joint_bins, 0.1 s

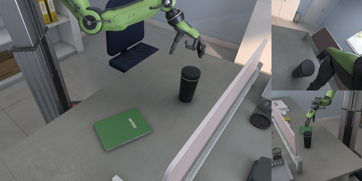R joints 29 15 80 -75 7, 625 -313 252, -6 -15 -99, 97 -22 -2, 96, tips 15 -12 123, 24 106 124, 6 106 125, -10 40 66. Torso joints 862. Camera 358 -1019 674, 6 75 -65, 100 -8 -1

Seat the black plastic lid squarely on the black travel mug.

done
